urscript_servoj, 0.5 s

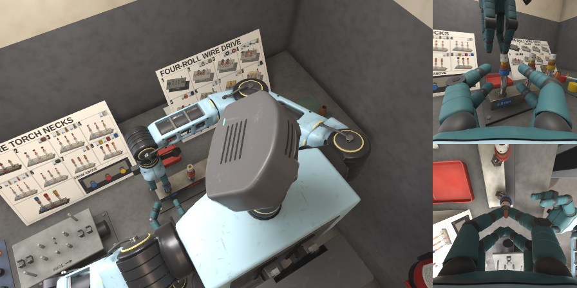R joints 80 -10 -89 81 -101 90 94, 359 144 176, 0 0 -100, -100 5 0, 3, tips 19 -8 130, 19 12 131, -19 4 130, -19 -6 130. L joints 29 55 -121 111 -101 -92 -140, 290 152 120, 90 -38 22, -39 -92 0, 42, tips 19 29 131, 19 -30 132, -19 -29 131, -19 29 131. Torso joints 783. Base. Camera -88 165 1079, 45 -23 -86, -49 -87 -2
servoj([1.3891, -0.1675, -1.5618, 1.4130, -1.7563, 1.5786, 1.6334]) # right
rq_move(248) # right
set_thumb([0.019, -0.008, 0.130]) # right
set_index([0.019, 0.012, 0.131]) # right
set_middle([-0.019, 0.004, 0.130]) # right
set_ring([-0.019, -0.006, 0.130]) # right
servoj([0.5056, 0.9565, -2.1041, 1.9325, -1.7649, -1.5981, -2.4518]) # left
rq_move(159) # left
set_thumb([0.019, 0.029, 0.131]) # left
set_index([0.019, -0.030, 0.132]) # left
set_middle([-0.019, -0.029, 0.131]) # left
set_ring([-0.019, 0.029, 0.131]) # left
set_torso([0.783])
set_base([0.000, 0.000, 0.0000])

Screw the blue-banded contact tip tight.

servoj([1.3669, -0.1500, -1.5312, 1.4039, -1.7847, 1.6018, 2.2868]) # right
rq_move(255) # right
set_thumb([0.018, 0.009, 0.121]) # right
set_index([0.018, -0.015, 0.116]) # right
set_middle([-0.019, -0.020, 0.115]) # right
set_ring([-0.019, 0.018, 0.115]) # right
servoj([0.5048, 0.9560, -2.1044, 1.9319, -1.7658, -1.5990, -2.4524]) # left
set_index([0.019, -0.029, 0.131]) # left
set_middle([-0.019, -0.028, 0.131]) # left
set_base([0.000, 0.000, -0.0004])
